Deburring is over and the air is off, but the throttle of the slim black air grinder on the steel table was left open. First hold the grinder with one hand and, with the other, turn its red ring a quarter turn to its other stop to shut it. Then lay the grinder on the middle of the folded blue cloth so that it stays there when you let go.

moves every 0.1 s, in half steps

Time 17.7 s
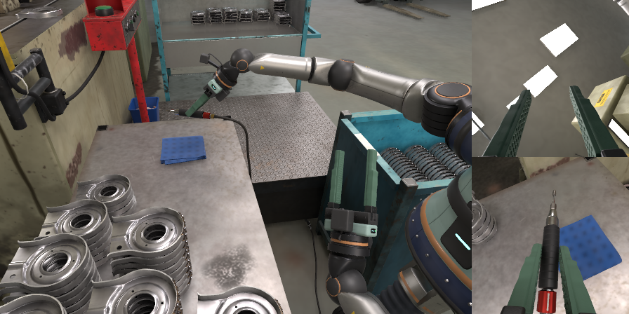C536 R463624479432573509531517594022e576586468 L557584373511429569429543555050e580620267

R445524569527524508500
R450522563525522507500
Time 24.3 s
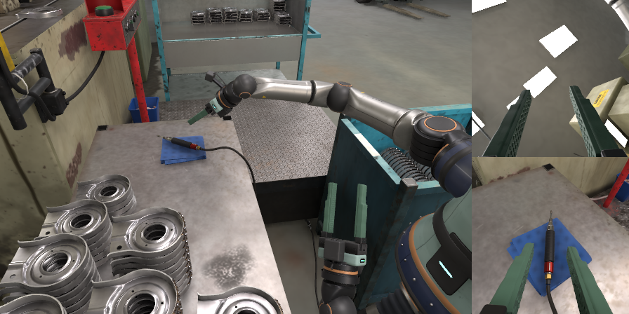C536 R466632486432564536546500589043e579603470 L557604373511429569429543556050e579640267

hold
hold
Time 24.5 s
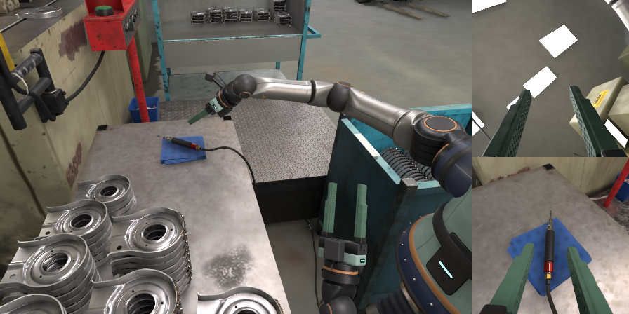C536 R466632486432564536546500589043e579603470 L557604373511429569429543556050e579640267

hold
hold
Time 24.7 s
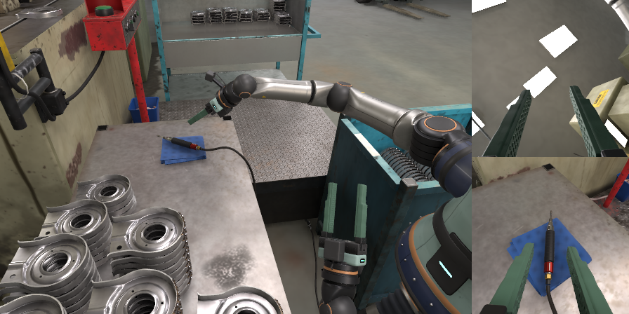C536 R466632486432564536546500589043e579603470 L557604373511429569429543556050e579640267

hold
hold
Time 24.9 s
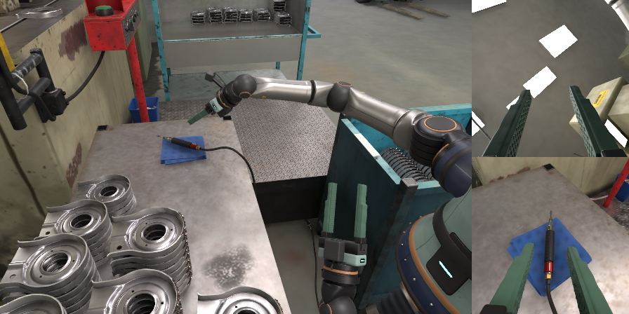C536 R466632486432564536546500589043e579603470 L557604373511429569429543556050e579640267

done
